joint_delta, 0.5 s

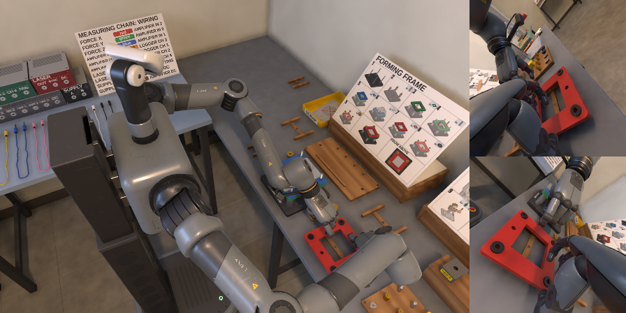R joints 27 78 -31 90 119 -64 -85, 552 -379 57, 21 3 -98, 11 99 6, 32, tips 17 14 109, 27 80 111, 6 44 75, -13 40 66. L joints 80 17 -91 92 47 -38 30, 495 -240 60, 23 -2 -97, -21 98 -7, 32, tips 17 -13 110, 27 -80 111, 6 -44 75, -13 -40 67. Torso joints 603. Base. Camera 37 -649 1014, 25 63 -74, 92 -40 -3

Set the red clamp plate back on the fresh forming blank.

R493476487494478521499501t500500500i500500500m500500500r500500501 L477478488465482520493500t500500500i500500500m500500500r500500500
